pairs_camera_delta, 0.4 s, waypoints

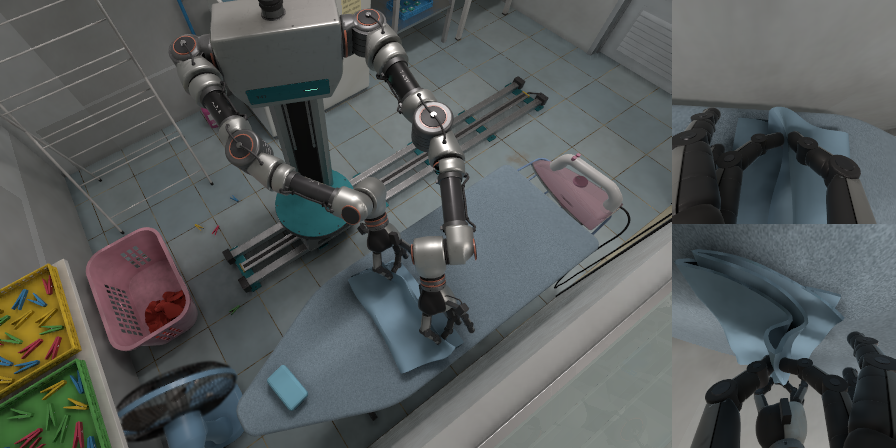R 156 129 1012, 33 86 39, 73 -49 47, 0, tips 0 -16 145, 23 77 145, 0 1 140, -23 77 146. L 265 285 933, 21 93 30, -88 32 -36, 1, tips 0 12 143, 23 -78 145, 0 -7 142, -23 -78 145. Base. Camera 1913, -7 -47 -88

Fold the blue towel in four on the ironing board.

R: position x=-9 y=+6 z=-3 grip=-1 thumb thumb_x=+0 thumb_y=+32 thumb_z=-18 index index_x=+0 index_y=+0 index_z=+0 middle middle_x=+0 middle_y=-29 middle_z=-19 ring ring_x=+0 ring_y=-1 ring_z=+0 | L: position x=-9 y=+6 z=-3 rotation rx=+0.0 ry=+0.2 rz=-0.1 grip=-1 thumb thumb_x=+0 thumb_y=-26 thumb_z=-15 index index_x=+0 index_y=+0 index_z=-1 middle middle_x=+0 middle_y=+32 middle_z=-21 ring ring_x=+0 ring_y=+0 ring_z=+0 | base forward=-6 left=+10 turn_left=+0.0
